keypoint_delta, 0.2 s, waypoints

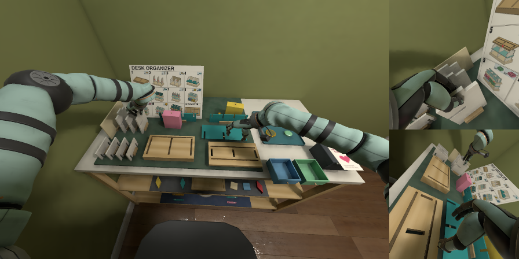R 186 471 369, 0 100 0, -85 0 53, 54, tips 12 6 104, 17 73 105, 3 73 105. L -297 463 518, 1 96 26, 100 0 -5, 2, tips 13 -31 104, 18 -45 105, 3 -46 105. Base. Camera 1382, 0 75 66, 100 0 0

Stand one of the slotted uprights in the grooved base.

R501499500t500500500i500499500m500499500 L502480497496501501505501500t504472486i498518490m501510495 B501499500
